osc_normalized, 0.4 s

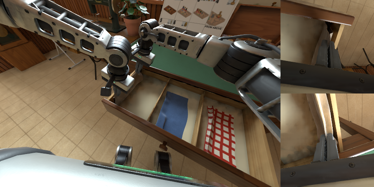R 529 81 773, 9 23 -97, 35 90 25, 2. L 361 148 774, 9 23 -97, 35 90 25, 2. Base. Head 8 52. Camera 115 11 1103, 61 9 -79, 14 -99 0

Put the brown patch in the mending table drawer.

[-0.080, -0.170, -0.161, 0.095, -0.038, 0.000, 0.91, -0.082, -0.177, -0.167, 0.101, -0.035, 0.000, 1.00, 0.000, 0.000, 0.000, 0.000, 0.000]
